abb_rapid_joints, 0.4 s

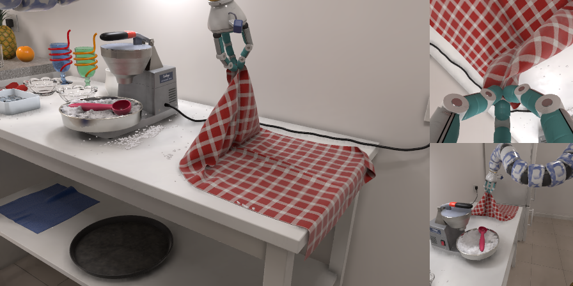R joints 29 7 -28 30 -56 -36 -160, 703 -400 237, 32 -11 -94, -28 94 -21, 2, tips 0 -7 147, 7 6 147, -8 6 147. Torso joints 824. Camera -137 -893 406, 78 51 -36, 56 -83 3
MoveAbsJ [29.1,6.7,-28.0,29.6,-56.4,-35.7,-160.3], vmax, fine, tool0;
g_MoveTo 1.6;
Set_thumb [0.0,-6.8,147.0];
Set_index [7.3,6.0,147.0];
Set_middle [-8.0,6.2,147.2];
Set_torso [824.0];

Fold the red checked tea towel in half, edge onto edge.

g_MoveTo 48.9;
Set_thumb [0.0,27.1,120.5];
Set_index [-30.6,-17.6,106.6];
Set_middle [29.9,-17.5,106.8];
